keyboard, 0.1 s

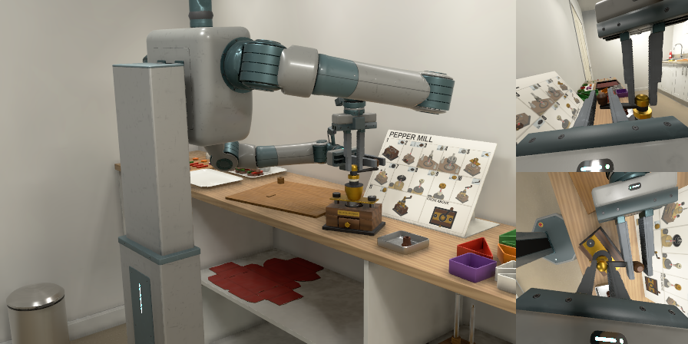R 283 408 1843, 0 100 0, 97 0 26, 26. L 361 404 1871, 59 0 -81, -81 0 -59, 27. Base. Camera 607, -1 22 98, 100 3 0

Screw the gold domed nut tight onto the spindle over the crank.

R> z14 L> z16
